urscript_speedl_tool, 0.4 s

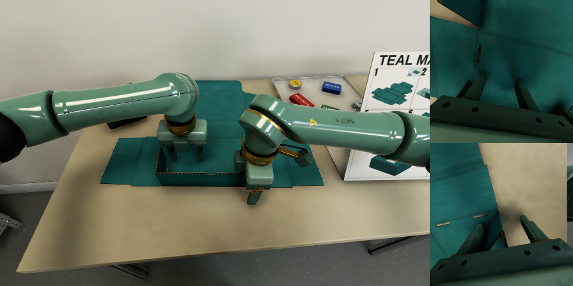R 86 435 236, 0 100 0, -1 0 -100, 80. L -75 440 320, 0 100 0, 100 0 0, 60. Base. Head 0 50. Camera 455, 0 77 64, 100 0 0

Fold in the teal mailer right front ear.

speedl(in_tool([-0.023, 0.019, -0.002, 0.00, 0.00, 0.00]), a=5) # right
rq_move(71) # right
speedl(in_tool([0.000, 0.000, 0.000, 0.00, 0.00, 0.00]), a=5) # left
rq_move(116) # left
set_base([0.000, 0.000, 0.000])
set_head([0.00, 0.00])
